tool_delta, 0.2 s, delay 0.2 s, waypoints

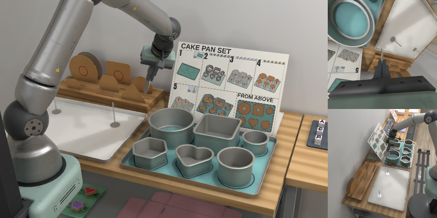R -71 685 1452, -32 89 32, -95 -29 -14, 1. Base. Camera 1736, -2 49 87, 100 3 0

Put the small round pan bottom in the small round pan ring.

R545437464500498526499 B500499500
